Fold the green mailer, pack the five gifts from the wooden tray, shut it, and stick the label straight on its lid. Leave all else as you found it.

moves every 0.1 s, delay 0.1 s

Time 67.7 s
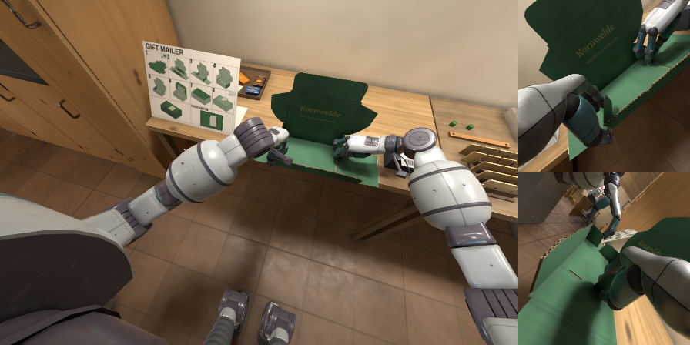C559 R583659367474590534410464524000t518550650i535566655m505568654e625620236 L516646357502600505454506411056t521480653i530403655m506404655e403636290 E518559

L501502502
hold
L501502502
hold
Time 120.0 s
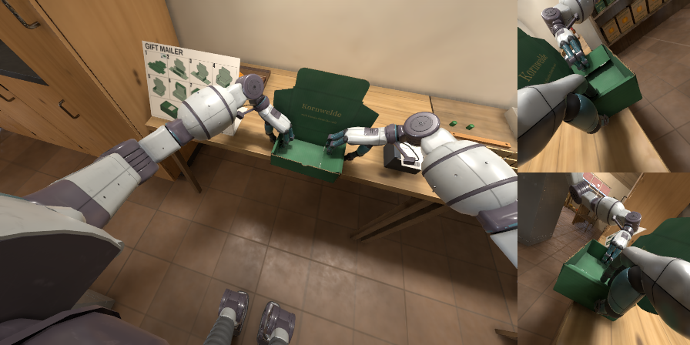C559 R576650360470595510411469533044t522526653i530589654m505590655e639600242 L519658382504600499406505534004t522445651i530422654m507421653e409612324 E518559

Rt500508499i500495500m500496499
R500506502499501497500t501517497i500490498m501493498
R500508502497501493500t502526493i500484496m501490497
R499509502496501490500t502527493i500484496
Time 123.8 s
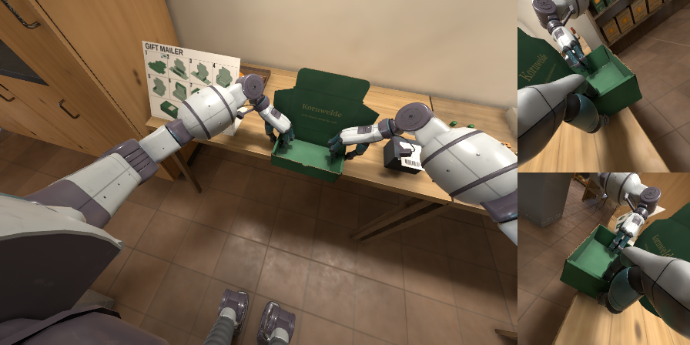C559 R580653359492600503407491535015t522543651i530577653m506578653e642594246 L519658382504600498406505534004t522445651i530421654m507420653e409612324 E518559

R503501499503500508500
R503501500503500508500
R502501500502500507500t502519493i500483494m500491497
R501501500501500504500
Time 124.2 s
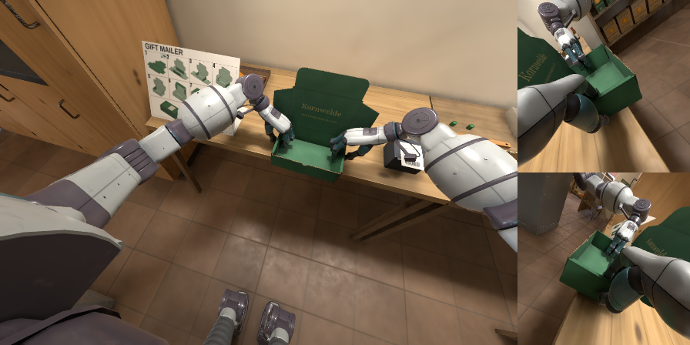C559 R580652359481598507408480534013t522544651i530577654m506578653e641597242 L519658382505600498406505534004t522445651i530421654m507420653e409612324 E518559

hold
hold
hold
hold
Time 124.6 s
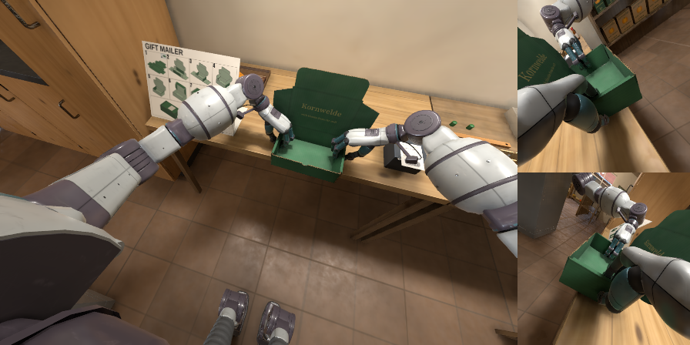C559 R580652359479597508409478534011t522544651i530575653m506576653e641598242 L519658382505600498406505534004t522445651i530421654m507420653e409612324 E518559

hold
Rt501519494i499485495m501492497
hold
hold
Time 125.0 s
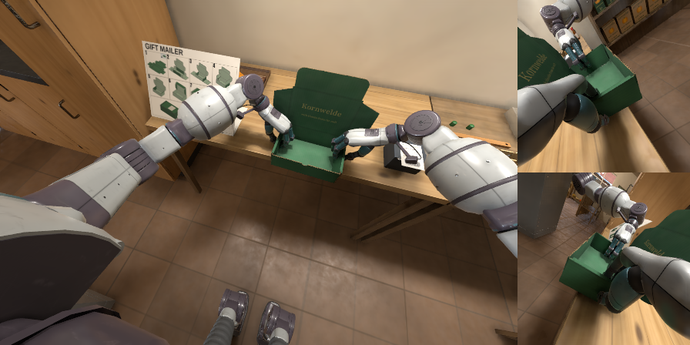C559 R580652359479597508409478534010t522545651i529575653m506575653e641598242 L519658382505600498406505534004t522445651i530421654m507420653e409612324 E518559

R500501501
hold
Rt500499500i499507500m500507499
Rm501507499
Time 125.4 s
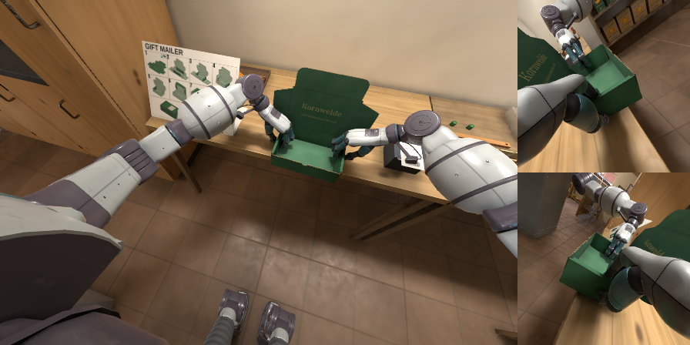C559 R580652359479597507409478534009t522545651i529573653m506574653e641598242 L519658382504600498406505534004t522445651i530421654m507420653e409612324 E518559

Ri498507500m501507499
Rt500502499i499507499m501508499
Ri500507499m500509500
Rt500502500i501507499m499508501
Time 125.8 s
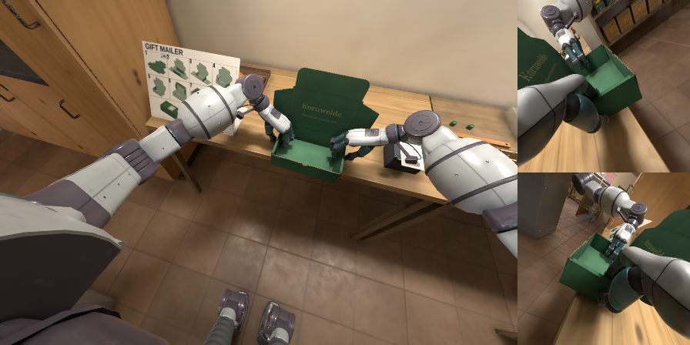C559 R580652359479597508409477534021t522543651i527583652m507585651e641598242 L519658382504600498406505534004t522445651i530421654m507420653e409612324 E518559

Rt500502500i501508500
hold
hold
hold
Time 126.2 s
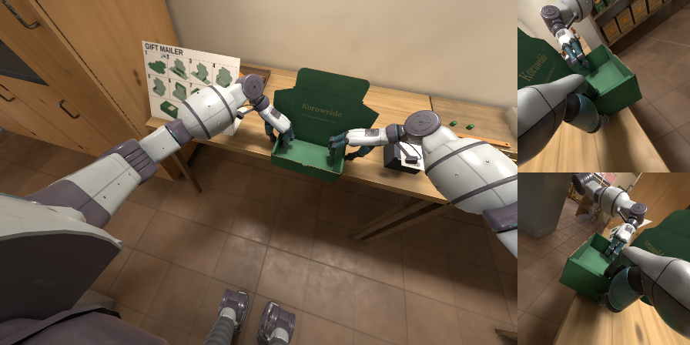C559 R580652359479597508409477534028t522543652i528592652m506591652e641598242 L519658382504600498406505534004t522445651i530421654m507420653e409612324 E518559

R498504501498500495500e502493505
R497507501496500489500
R496511502495500487500
R496514502495500488500
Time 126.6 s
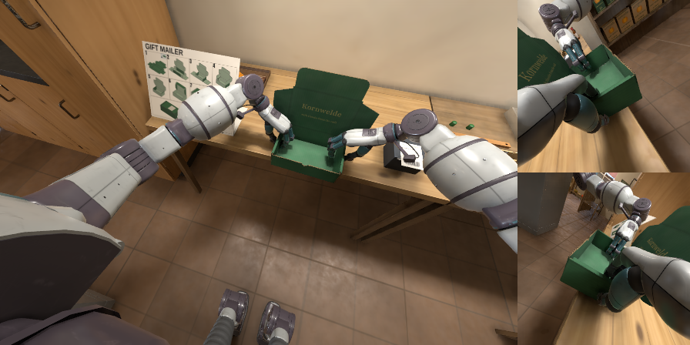C559 R580654359488599504407487535028t522543652i528592652m506591652e641595246 L519658383504600499406505534004t522445651i530421654m507420653e409612324 E518559

R497514502497500491500
R499511501498500494500
hold
R500504501
